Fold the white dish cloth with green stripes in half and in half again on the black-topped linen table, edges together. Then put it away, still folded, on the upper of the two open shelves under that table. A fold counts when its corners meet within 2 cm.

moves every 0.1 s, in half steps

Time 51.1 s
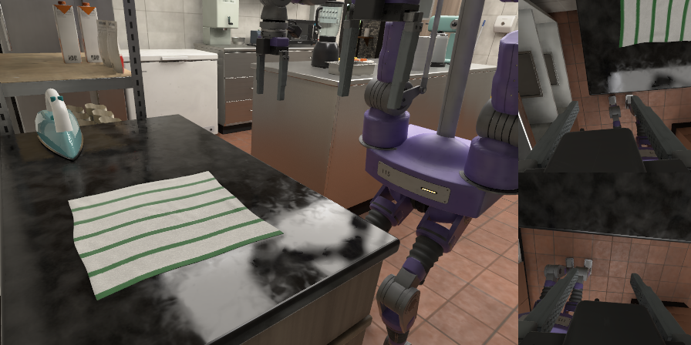C525 R509544472501600502440499580080e602464517 L540526372500600501443499582080e628473429

R500500500500500500470 L500500500500500500470
R495500493500496500500 L496504500500504500500
R486500484500488500500 L488508501500512500500
R477502475500484500500 L480510499500518500500
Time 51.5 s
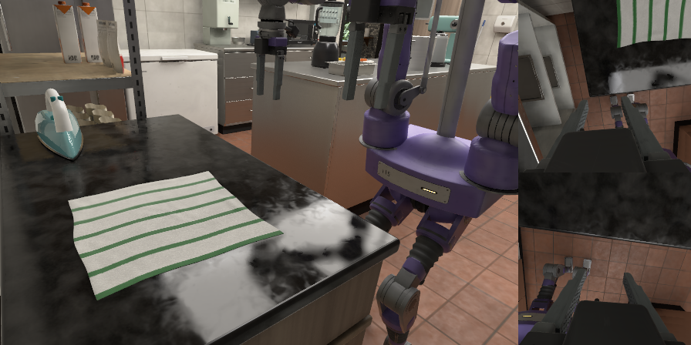C525 R507544470501600502436499577050e601465516 L539527373500600501448499585050e627474429

R473506470500480500500 L477512497500522500500
R472506467500478500500 L474514498500524500500
R471504465500476500500 L473516500500526500500
R468504465500474500500 L473518500500530500500
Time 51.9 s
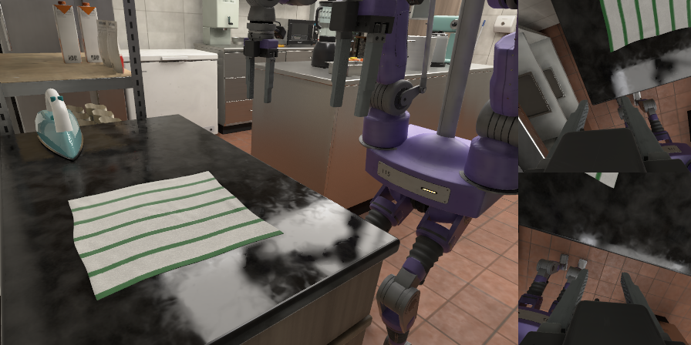C525 R501545462500600502423499564050e593466512 L533530373501600501465499594050e623477427

R468506465500472500500 L472520497500530500500
R469508464500470500500 L471524496500532500500
R469510461499470502500 L468528497500534500500
R466512462499470502500 L467530499500534500500
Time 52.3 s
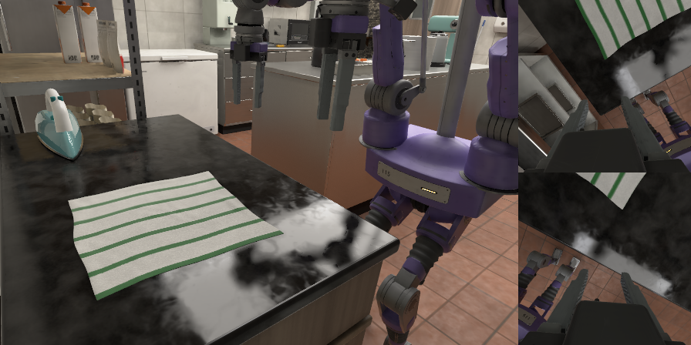C525 R494547454500600502411499546050e584469507 L526536372501600501490499599050e617480425

R466516462500468500500 L468534497500534500500
R467518460500466500500 L470536498500536500500
R467520460498466499500 L471538499500538500500
R468520463498466499500 L471540499500538500500
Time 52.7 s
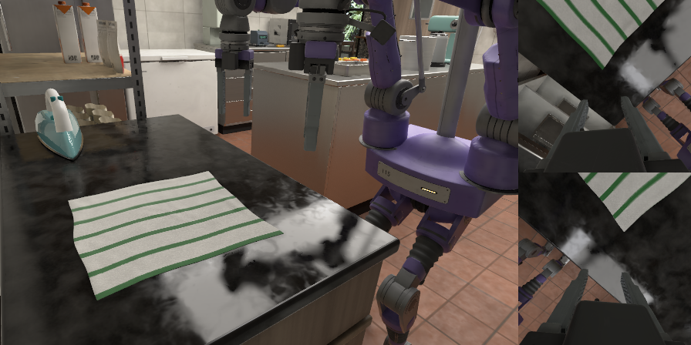C525 R487551446500600502402500521050e575474501 L519544372502600501518499598050e612485423

R468522463499466502500 L470538500500538500500
R468524463499466502500 L470538500500536500500
R470526466500466500500 L472542497500536500500
R473528470500466500500 L474544498500538500500
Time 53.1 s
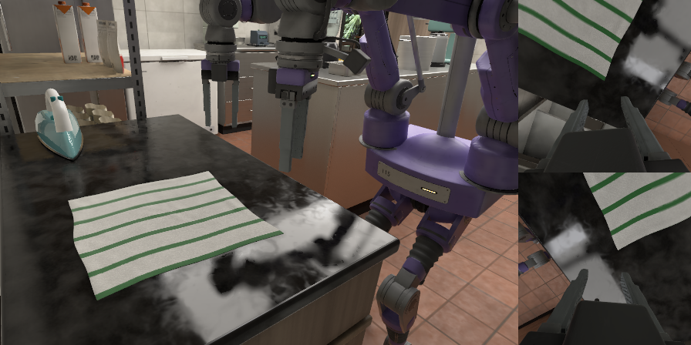C525 R480557438499600502400499495050e567480495 L513553373502600500545499589050e607490421

R475530471500466500500 L477544501500536500500
R476528472500468500500 L478542502499534502500
R477526475499470502500 L478542500500534500500
R481526476499470502500 L479542498500532500500
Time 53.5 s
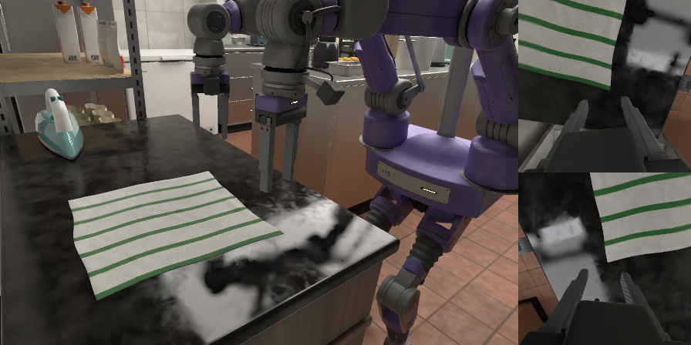C525 R475563432499600501404499471050e561486490 L508562373502600500567499574050e603495420

R483528477500470500500 L485542499500528500500
R483528480500474500500 L488540501500522500500
R485530481500478500500 L489540499500518500500
R489534483500482500500 L488540496500516500500
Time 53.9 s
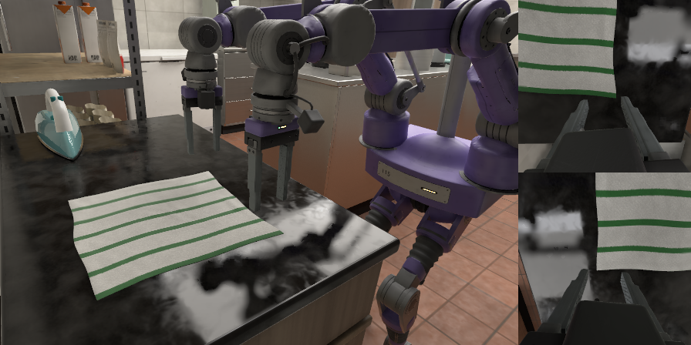C525 R472570428499600501412499453050e557492487 L506571373502600499578499562050e600498419

R490536484500484500500 L488540496500514500500
R490536485500484500500 L491536500500514500500
R489534490500486500500 L492532503500512500500
R494522495499490502500 L495520502500508500500
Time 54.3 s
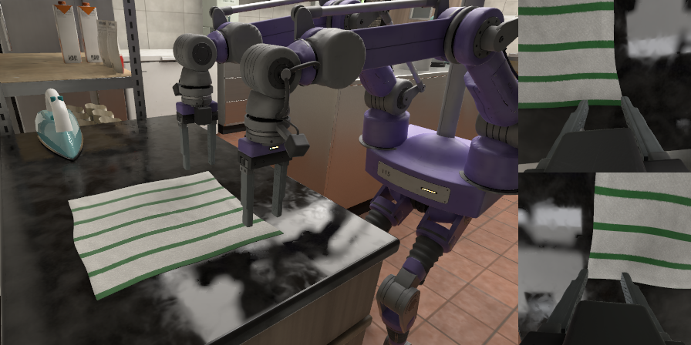C525 R470577425498600501417499444050e553497484 L504579374502600499584499554050e598502418

L497508501
R500502500
hold
hold
hold
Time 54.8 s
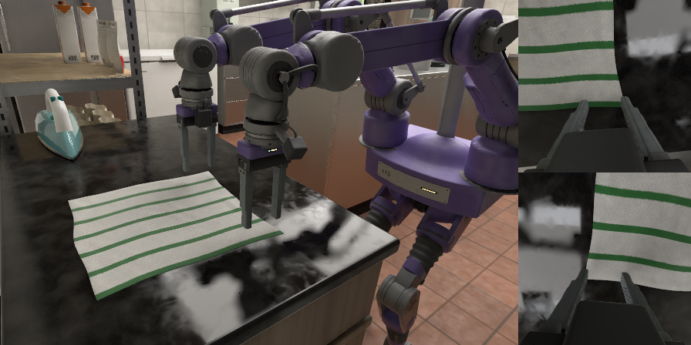C525 R470578425498600501418499443050e553497484 L504579374502600499584499554050e597502418

R500502500 L500504500
R501506498 L500508500
R498512499 L500512500
R498516499 L500516500
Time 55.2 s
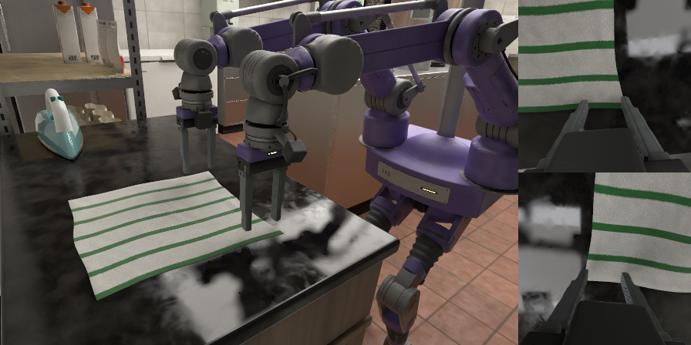C525 R470579425498600501418499443050e553497484 L504581374502600499584499554050e597502418

R500520500 L500518500
R503520499 L500518500
R503514499 L501514498
R502508501 L501510498
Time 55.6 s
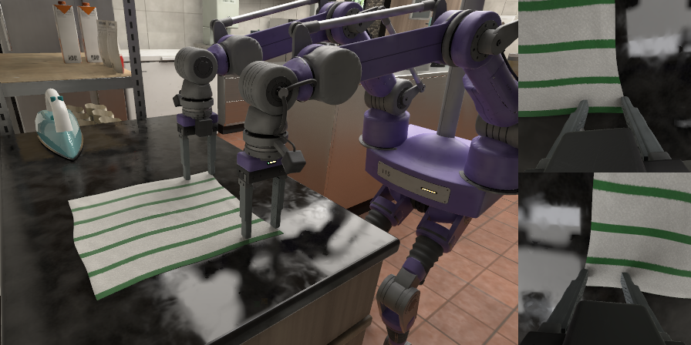C525 R470583425498600501418499443050e553498483 L504584374502600499584499554050e597503418

R500504500
hold
hold
hold
R502502501 L499504502
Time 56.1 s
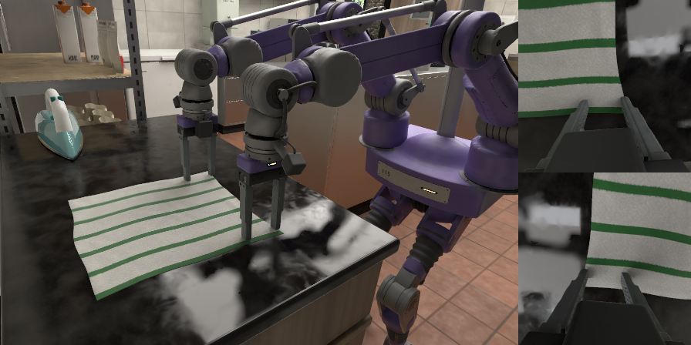C525 R470583425498600501418499443050e553498483 L504585373502600499584499554050e597503418

R502504501
L499506502
L498506499
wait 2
R500504500 L500506500
R499504502 L500508500
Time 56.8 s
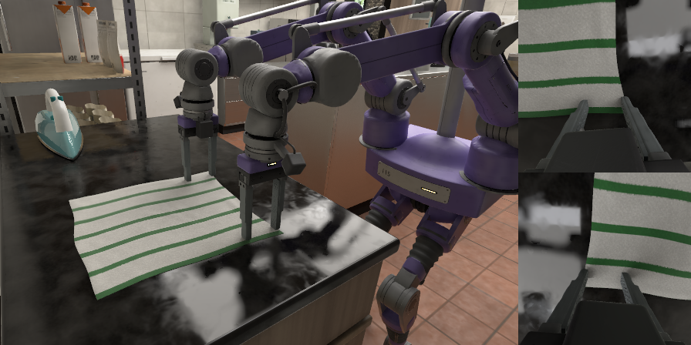C525 R470584425498600501418499443050e553498483 L504585374502600499584499554050e597503418

hold
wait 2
R498504499500500500497 L500508500500500500497
hold
hold
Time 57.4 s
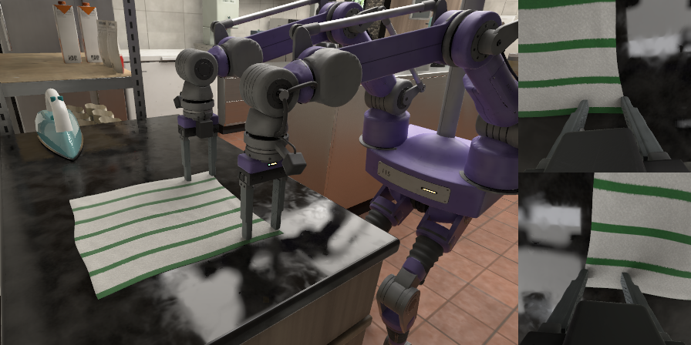C525 R470584425498600501418499443050e553498483 L504585374502600499584499554047e597503418

R498504499500500500508 L498506499500500500497
R498504499500500500497
L498506499500500500497
R498504499500500500497
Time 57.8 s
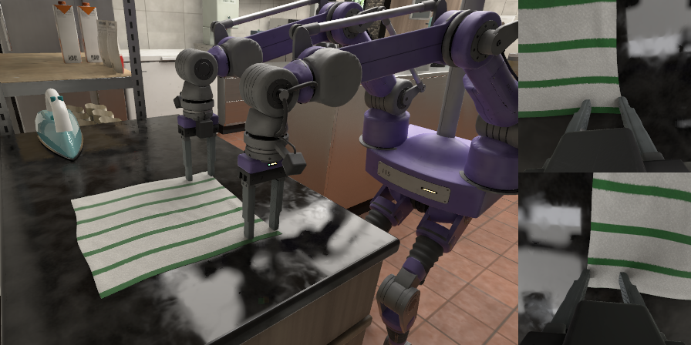C525 R470584425498600501418499443044e553498483 L504585374502600499584499554041e597503418

L498506499502500501497
R500504500500500500497
L498506499500500500497
R498504499500500500497
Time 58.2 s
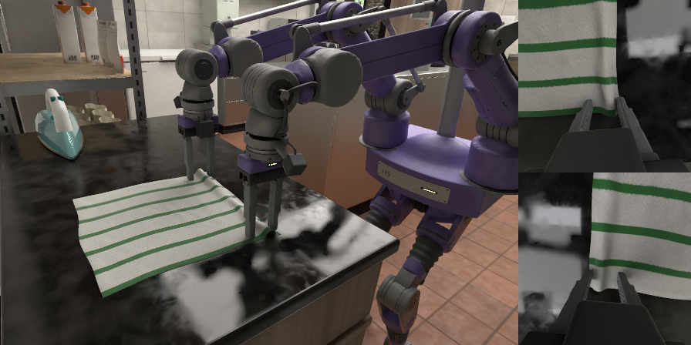C525 R470584425498600501418499443038e553498483 L504585374502600500584499554036e597503418

L498506499500500500497
R498504499500500500497
L498506499500500500497
R498504499500500500497
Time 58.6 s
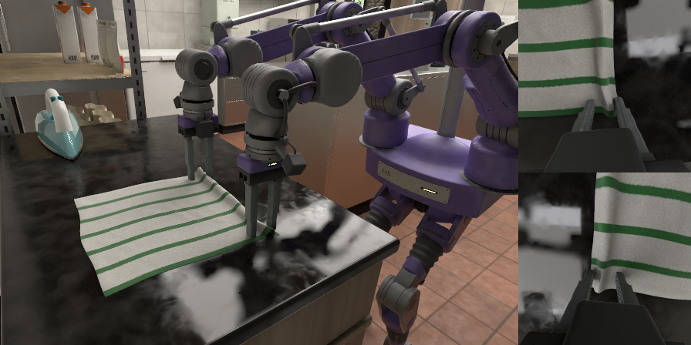C525 R470584425498600501418499443033e553498483 L504585374502600499584499554030e597503418

L500506500500500500497
R500504500500500500497
L498506499500500500497
R498504499500500500497
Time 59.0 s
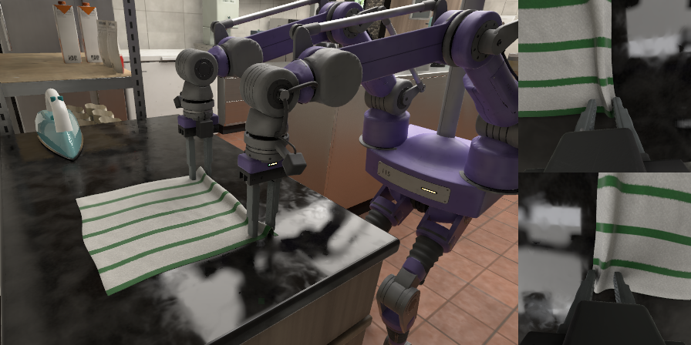C525 R470584425498600501418499443027e553498483 L504585374502600499584499554025e597503418

L498506499500500500497
R498504499500500500497
L498506499500500500497
R498504499500500500497
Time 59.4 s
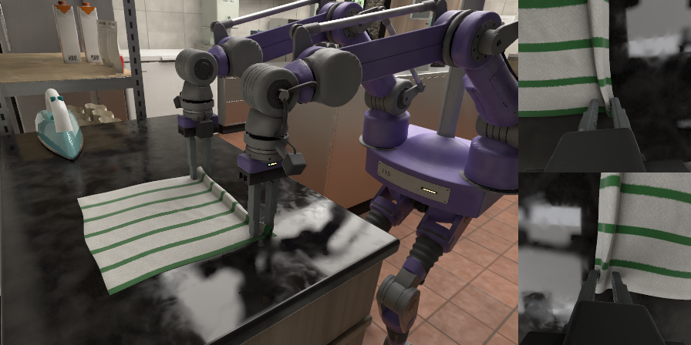C525 R470584425498600501418499443021e553498483 L504585374502600499584499554019e597503418

L498506499500500500497
R500504500500500500497
L500506500500500500497
R498504499500500500497
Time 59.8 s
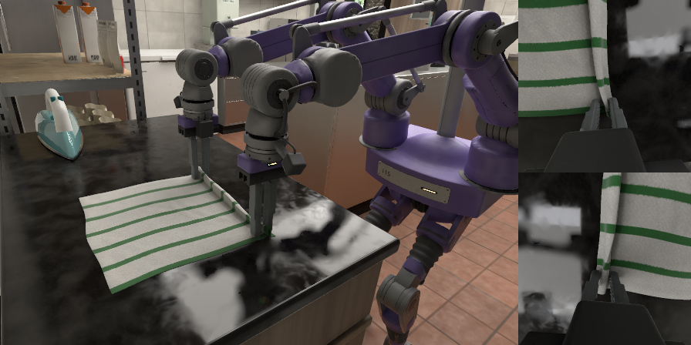C525 R470584425498600501418499443015e553498483 L504585374502600499584499554014e597503418

L498506499500500500497
R498504499500500500497
L498506499500500500497
R498504499500500500497
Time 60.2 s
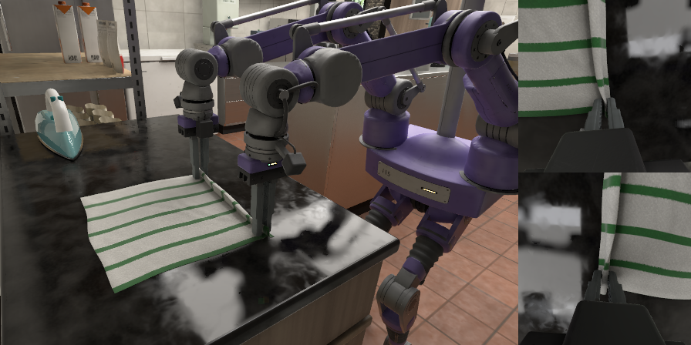C525 R470584425498600501418499443010e553498483 L504585374502600499584499553008e597503418

hold
hold
L498508499500500500497
R500504500500500500497
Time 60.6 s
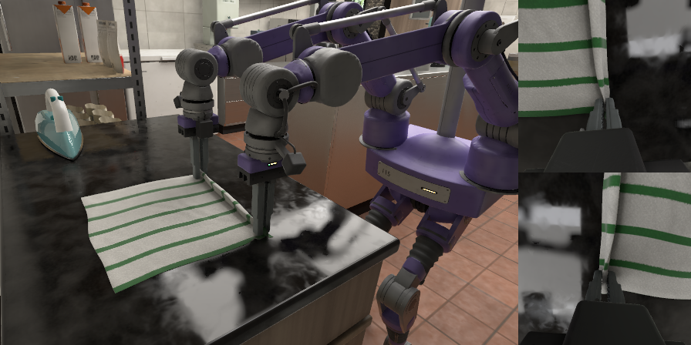C525 R470584425498600501418499443007e553498483 L504585374502600499585499553002e597503418

hold
R498504499
L499506497500500500497
hold
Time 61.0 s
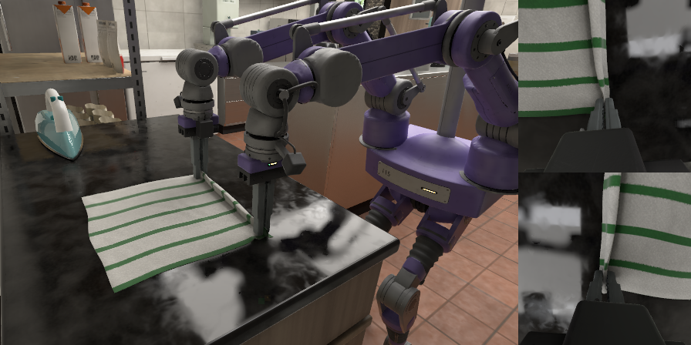C525 R470584425498600501418499443006e553498483 L504585374502600499585499553002e597503418

hold
L498508499500498500505
hold
L498506499500500500500
hold
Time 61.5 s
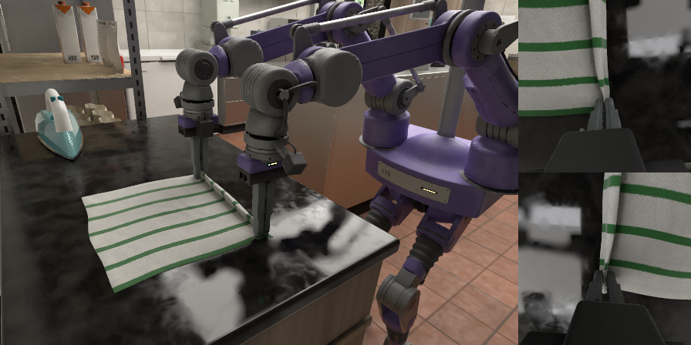C525 R470584425498600501418499443006e553498483 L504585374502600499584499554002e597503418

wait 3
R500496500 L500500500
R502488501 L500492500
R503480504 L502484501
R503476504 L504478505
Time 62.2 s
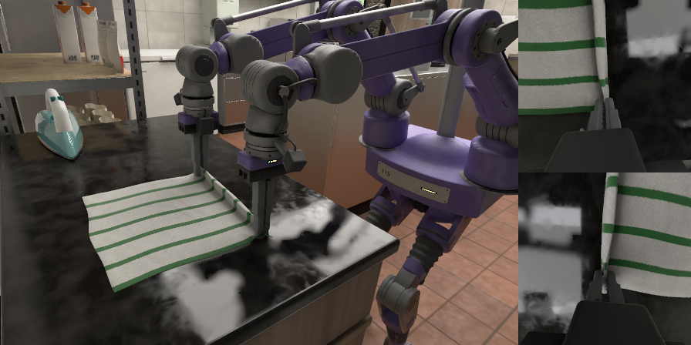C525 R471581426498600501418499443006e554497484 L504583374502600499584499554002e597502418

R504476505 L504474505
R505474503 L505472503
R505474503 L505472503
R505474503 L507472504
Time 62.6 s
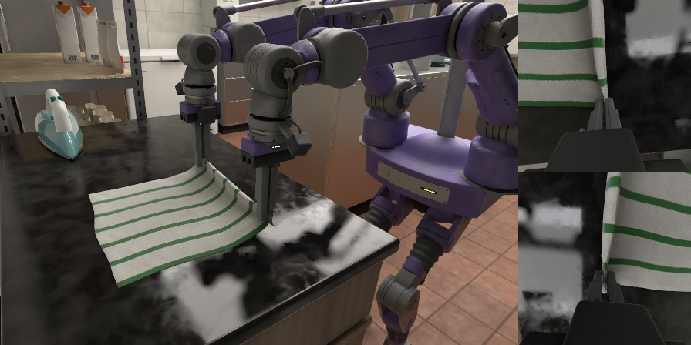C525 R471576426498600501418499443006e555494485 L505578375502600499584499554002e599499419

R504472505 L508470506
R506472505 L507468508
R509468509 L508468511
R509466509 L510468512
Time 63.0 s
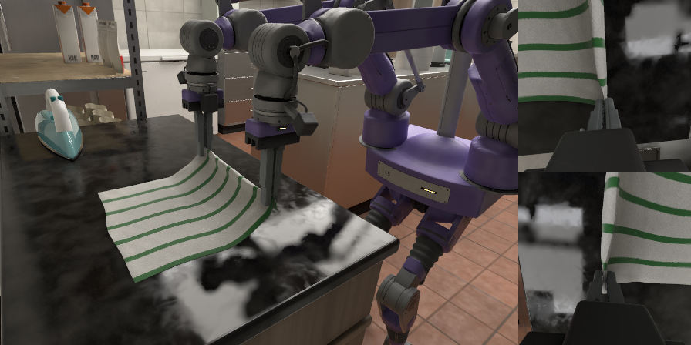C525 R473569428498600501418499443006e557492487 L507570376502600499584499554002e601496420

R511466508 L511468510
R512468506 L511468510
R513466509 L513466514500498500500
R512466511500498500500 L514466516
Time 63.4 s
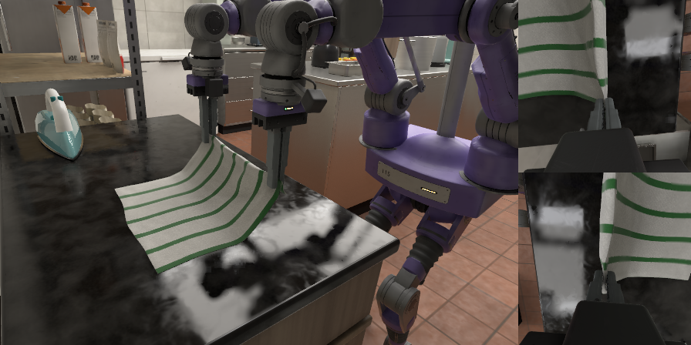C525 R476562429498600501418499443006e560488489 L509563379502600499584499554002e604492422

R513464514 L515466515
R514466512 L517464511
R517466511 L519464512
R516466513 L519466515
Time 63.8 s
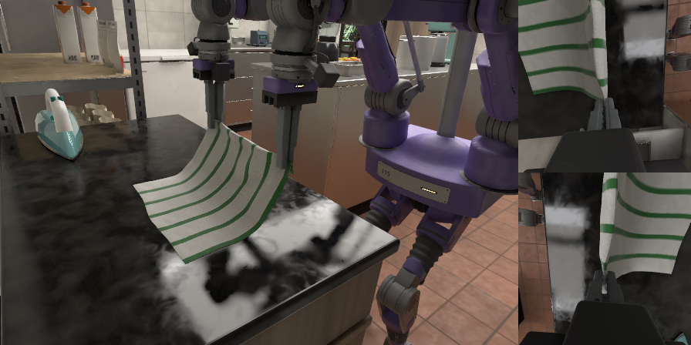C525 R479554432498600501418499442006e564484491 L513555382501600499584499555002e608487424

R515466515 L515466515
R515468515 L514466512
R515468515 L517468511501498498500
R517466516500498500500 L519468512
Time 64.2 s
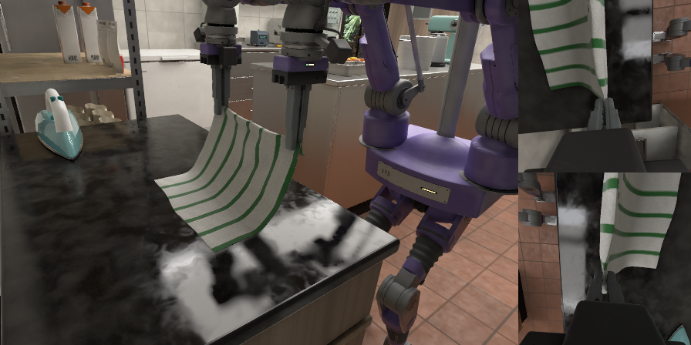C525 R482547435498600501418499442006e567480494 L516548385502600499584499555002e612483426

R518468516 L518468514
R519470515 L518468516
R518470514 L518466516
R516470513 L521466516
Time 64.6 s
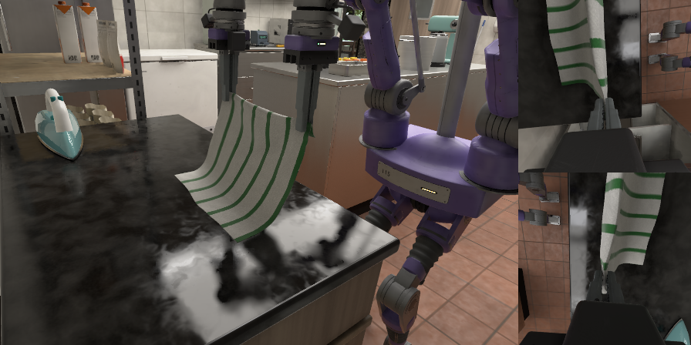C525 R486539439498600501419499442006e572477497 L521541388502600499583499555002e616480429

R517470511 L521470516
R517470511 L521472516500498500500
R519472512 L521472516
R519472515500498500500 L522474514
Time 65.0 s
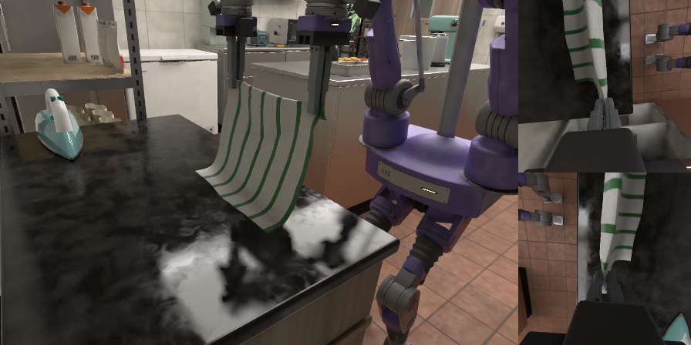C525 R490533441498600501419499442006e575474500 L525534391502600499583499556002e621476431

R517472516 L522474514
R517472516 L519474515
R517472516 L518474514
R518474516 L518476514
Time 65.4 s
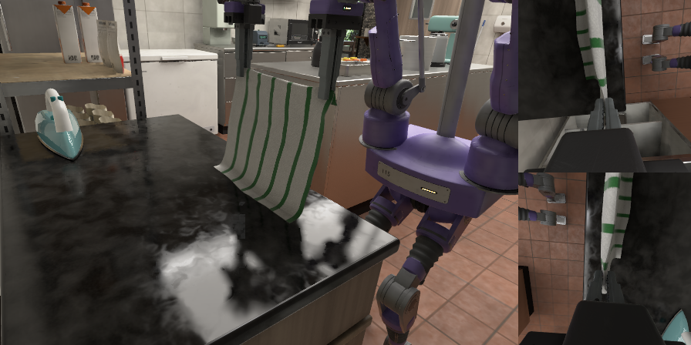C525 R494527445498600501419499441006e579472502 L530528394502600499583499556002e626473433

R518478514 L518478514
R516478513 L518480514
R516480513 L517482511
R517482511 L515482510
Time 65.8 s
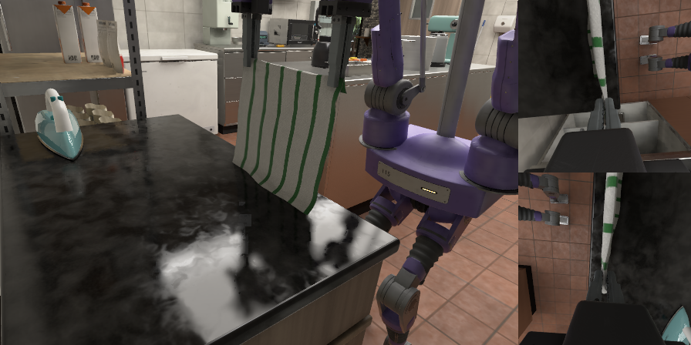C525 R498522448498600501419499441006e583470505 L534524397502600499583499556002e629471435

R515482510501498498500 L517482511500498500500
R515482510 L514484512
R513486509500500500500 L512486511
R511488508 L511486508
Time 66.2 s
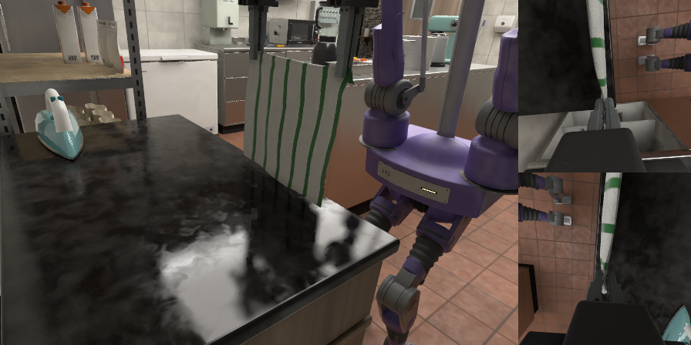C525 R501518450498600501420499440006e585469506 L537520400502600499582499557002e633470436

L507490504
R502498501
hold
hold
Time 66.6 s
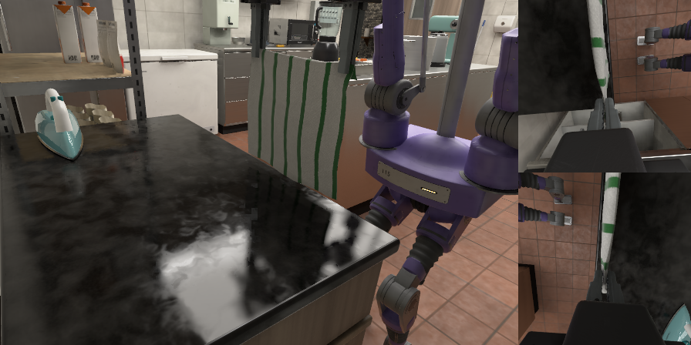C525 R502517450498600501420499440006e586468507 L538519400502600499582499557002e633470437

hold
hold
hold
hold
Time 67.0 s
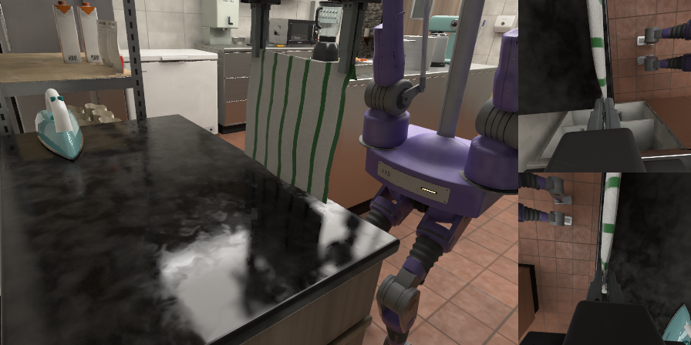C525 R502517450498600501420499440006e586468507 L538519400502600499582499557002e633470437

hold
hold
hold
hold
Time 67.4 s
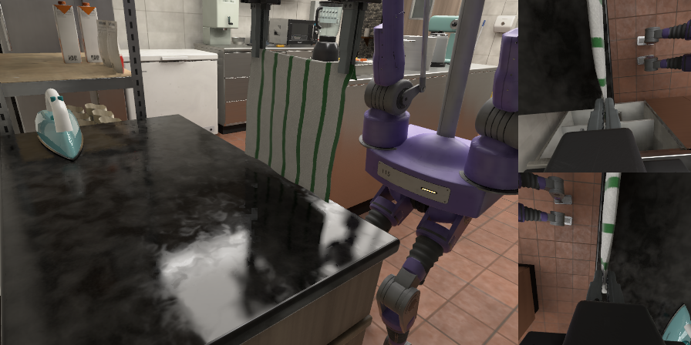C525 R502517450498600501420499440006e586468507 L538519400502600499582499557002e633470437

hold
hold
hold
hold
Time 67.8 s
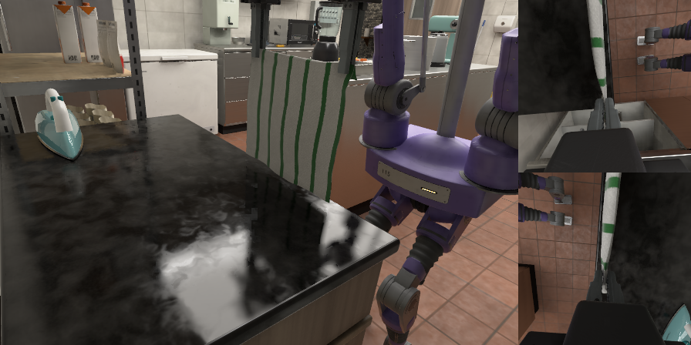C525 R502517450498600501420499440006e586468507 L538519400502600499582499557002e633470437

hold
hold
hold
hold
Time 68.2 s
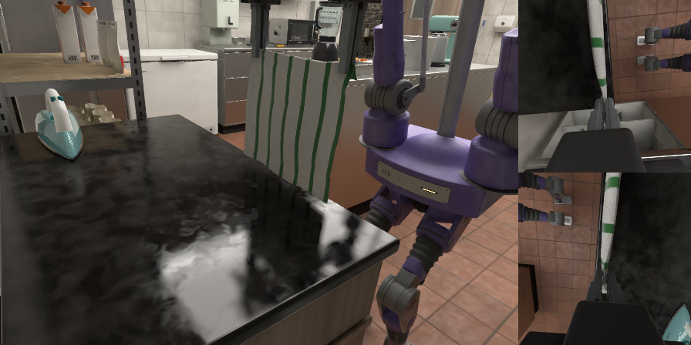C525 R502517450498600501420499440006e586468507 L538519400502600499582499557002e633470437

hold
hold
hold
hold
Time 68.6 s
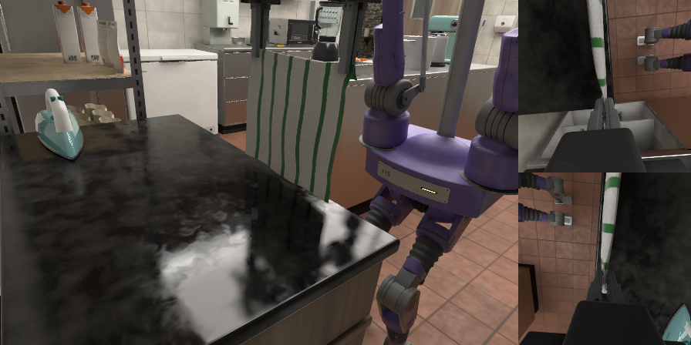C525 R502517450498600501420499440006e586468507 L538519400502600499582499557002e633470437

hold
hold
hold
hold
hold
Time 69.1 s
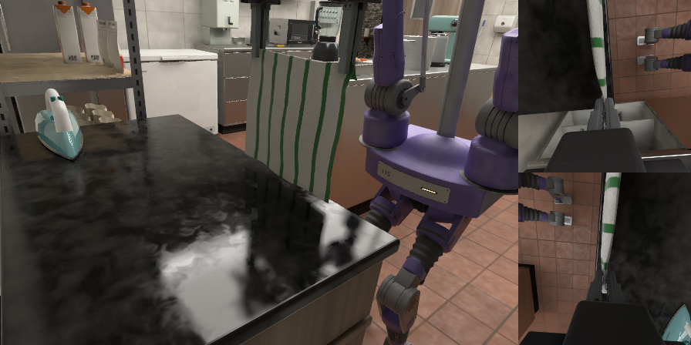C525 R502517450498600501420499440006e586468507 L538519400502600499582499557002e633470437

hold
hold
R496504495 L496504495
R491506491 L490508493
R488510489 L487510491
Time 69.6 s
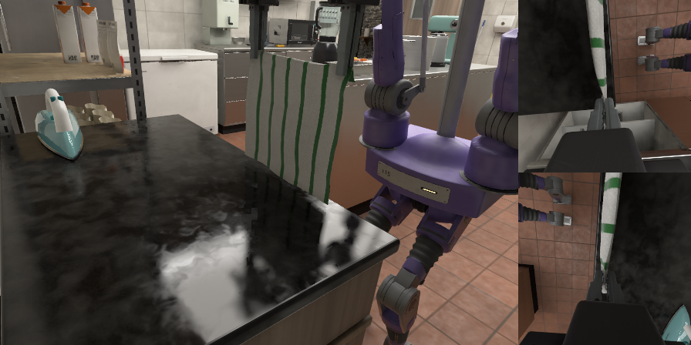C525 R501518449498600501420499440006e585469506 L536520399502600499582499557002e632470436

R485512490 L487512491
R485510490 L486512493
R485510490 L486512493
R483514489 L485514490
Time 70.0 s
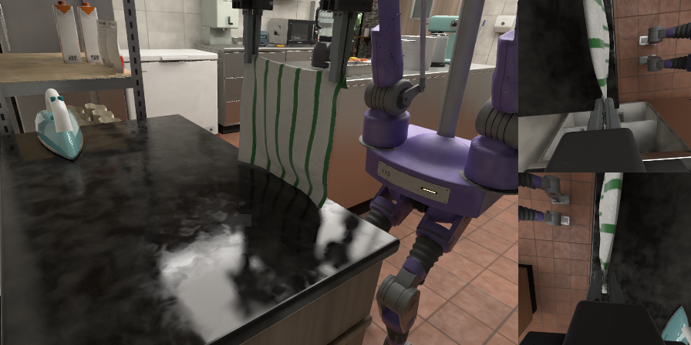C525 R497521447498600501420499440006e582470504 L533523397502600499582499557002e629471435

R483516489 L486516488
R483516489 L484518487
R484516487 L483520489
R484518487 L484520487
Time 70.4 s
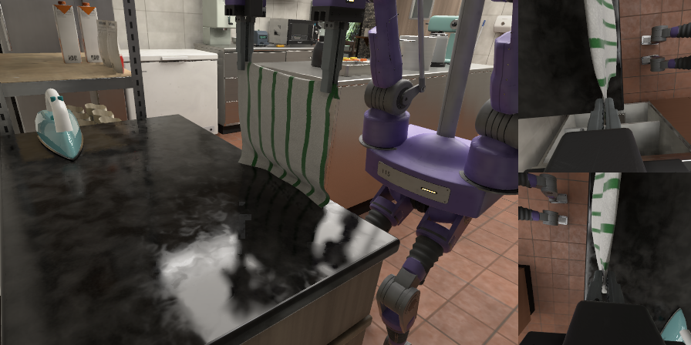C525 R494524444498600501420499440006e578472502 L530527395502600499582499557002e626473433

R485520485 L485518485
R484522487 L482520486
R481522488 L480522487
R481522488499500502500 L481522488499500502500
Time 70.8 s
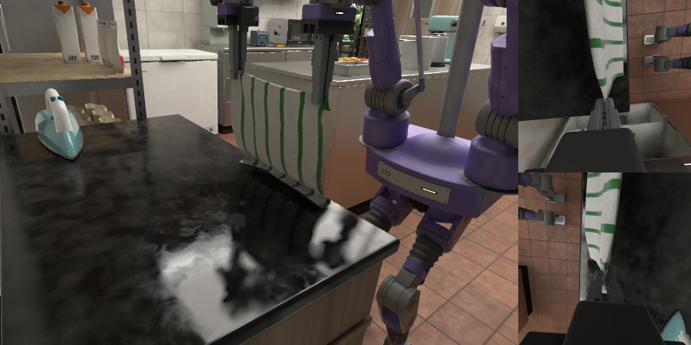C525 R490529441498600501420499440006e575474499 L526531392502600499582499557002e622476431

R482522486 L482522486
R482520486496500503500 L482522486498500504500
R480518487496500503500 L481522485498500504500
R480520487498500504500 L480520487498500504500
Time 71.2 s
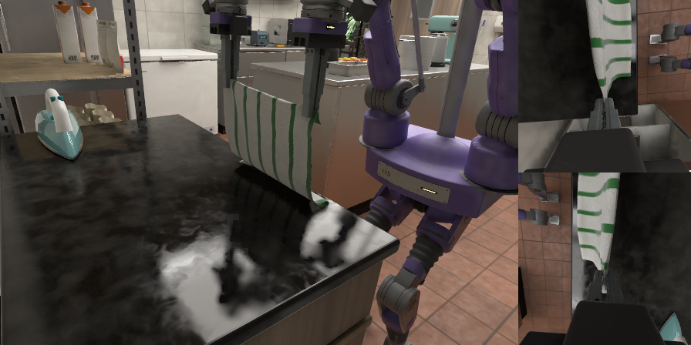C525 R486534439496600499420496440006e572476498 L522536389500600498582501557002e619478430

R481520488497500505500 L480520487495500504500
R484520487497500505500 L481520488495500504500
R484520487498500504500 L483518489498500504500
R483522484496500503500 L481518488498500504500
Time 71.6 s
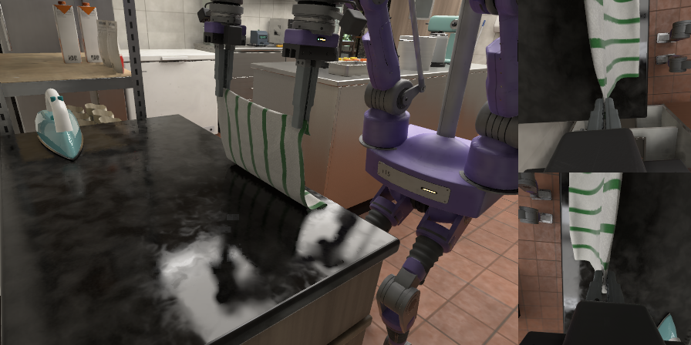C525 R482538436493600497420493440006e570478496 L517540386497600496582505557002e617479429

R483522484495500504500 L480520487497500505500
R482520486497500505500 L481520488497500505500
R482518486498500504500 L484520487496500503500
R482520486498500504500 L482520486496500503500
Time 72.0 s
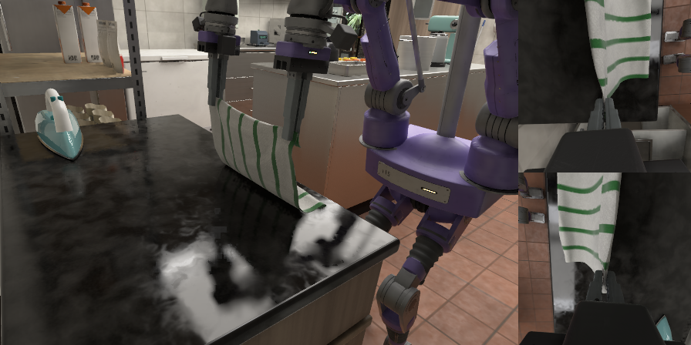C525 R478543433490599495420489441006e568479495 L513545383494600494582509556002e615481428

R482520486495500504500 L481520485497500505500
R482518486495500504500 L482520486497500505500
R483518489497500505500 L486522488497500505500
R483518489497500505500 L484520487495500504500
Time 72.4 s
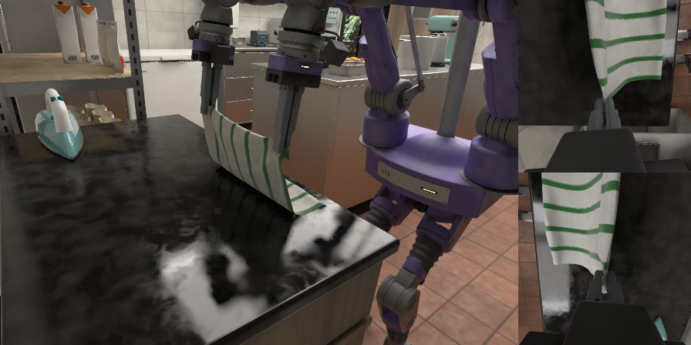C525 R474547430487599492421485441006e567481494 L510550380490599492582513556002e613483427

R483518489 L484518487495500504500
R484518492498500504500 L485516490
R484516492495500504500 L488516489498500504500
R487516491495500504500 L486516488497500505500
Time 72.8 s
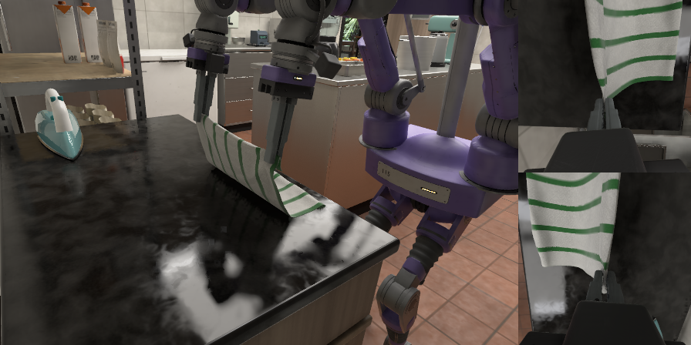C525 R471551428484598490421481441006e565482493 L506553378487599489581516556002e611484426

R489516492498500504500 L487516486497500505500
R489516492498500504500 L487516486496500503500
R488516489498500504500 L488514489496500503500
R489514490498500504500 L486512493498500504500
